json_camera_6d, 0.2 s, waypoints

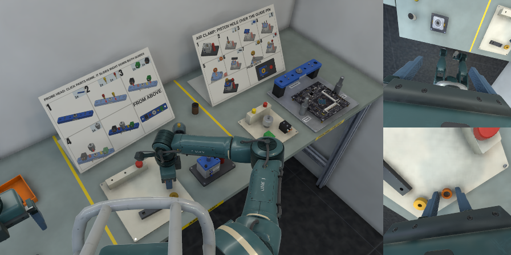R -80 180 1155, 0 65 76, -17 -75 64, 38. L -360 225 676, 0 65 76, 82 -43 37, 110. Base. Camera 1860, 0 -65 -76
{"right": {"position": [-0.080, 0.180, 1.155], "rotation": [-0.986, 0.130, -0.106, -0.168, -0.746, 0.644], "gripper": 0.038}, "left": {"position": [-0.360, 0.225, 0.676], "rotation": [-0.573, -0.620, 0.535, 0.819, -0.434, 0.375], "gripper": 0.110}, "base": [0.000, 0.000, 0.000]}

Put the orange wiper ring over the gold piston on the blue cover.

{"right": {"position": [-0.079, 0.179, 1.154], "rotation": [-0.986, 0.124, -0.113, -0.168, -0.747, 0.643], "gripper": 0.000}, "left": {"position": [-0.360, 0.225, 0.676], "rotation": [-0.573, -0.620, 0.535, 0.819, -0.434, 0.375], "gripper": 0.110}, "base": [0.000, 0.000, 0.000]}
